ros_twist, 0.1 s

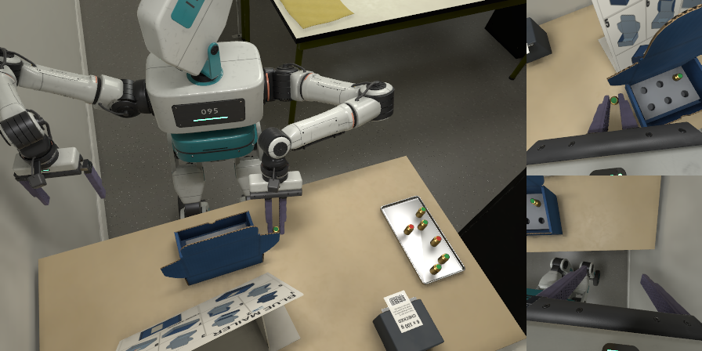R 353 -366 205, 0 0 -100, 0 -100 0, 128. L 480 140 119, 42 -2 -91, -6 -100 -1, 20. Base. Camera 913 22 1057, -54 10 -84, 15 99 2

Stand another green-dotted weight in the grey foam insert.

right_twist: {linear: {x: 0.000, y: 0.000, z: 0.000}, angular: {x: 0.00, y: 0.00, z: 0.00}}
right_gripper: {position: 0.128}
left_twist: {linear: {x: 0.014, y: -0.232, z: 0.010}, angular: {x: 0.01, y: 0.00, z: -0.28}}
left_gripper: {position: 0.012}
cmd_vel: {linear: {x: 0.000, y: 0.000}, angular: {z: 0.00}}
